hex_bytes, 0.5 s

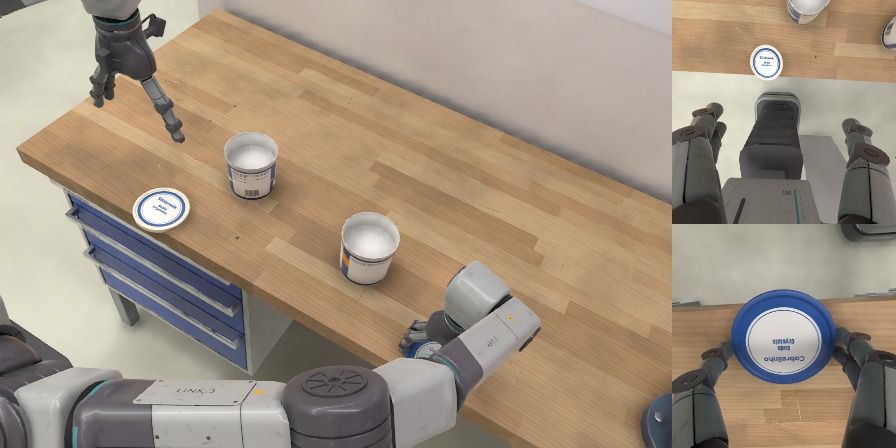R 271 932 438, 0 100 0, -86 0 50, 110, tips 0 -65 146, 12 62 146, -12 62 147. L -251 611 679, 0 100 0, 86 0 -50, 126, tips 0 75 145, 12 -74 147, -12 -74 147. Camera 948, 7 78 62, 100 -9 0

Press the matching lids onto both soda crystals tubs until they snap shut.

7F081B71380080080041D8008C97DF8007537E38007577E4803805801800800800000800800800800800800800800800
